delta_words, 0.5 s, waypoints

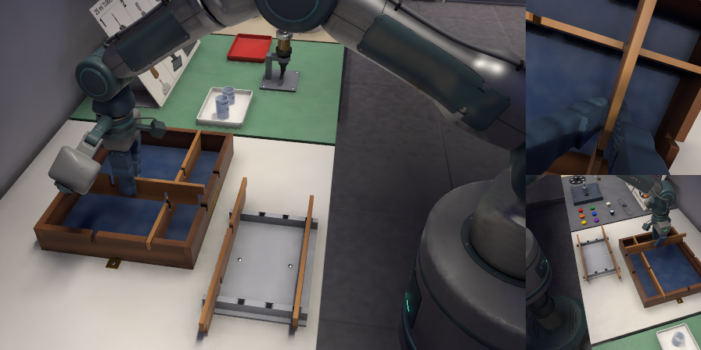R -257 659 781, 0 100 0, -16 0 -99, 7. Camera 1597, 0 63 78, 100 -1 0

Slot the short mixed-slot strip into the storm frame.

R down 23 away 1 tipaway 0 close 7
